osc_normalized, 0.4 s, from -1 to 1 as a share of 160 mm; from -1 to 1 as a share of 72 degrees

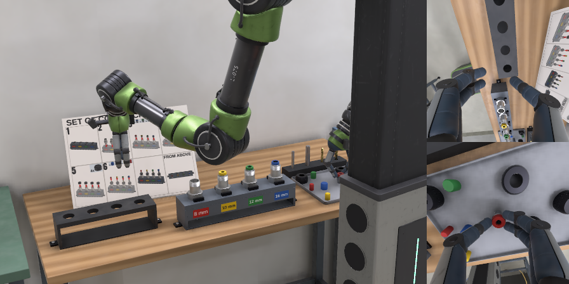R 471 -371 861, -1 -1 -100, -30 -95 1, 18, tips 0 -18 145, 12 16 146, -12 17 146. L 559 367 1057, -1 0 -100, 92 -39 -1, 41, tips 0 29 145, 12 -28 147, -12 -29 147. Base. Camera -957 954 1690, 81 -47 -35, -51 -86 -3

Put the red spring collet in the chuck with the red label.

[0.017, 0.029, 0.183, 0.000, 0.000, 0.000, 0.96, 0.000, 0.000, 0.000, 0.000, 0.000, 0.000, 0.000, 0.000, 0.000, 0.000, 0.000, 0.000, 0.000, 0.000, 0.000, 0.35, 0.000, 0.000, 0.000, 0.000, 0.000, 0.000, 0.000, 0.000, 0.000, 0.000, 0.000, 0.000]
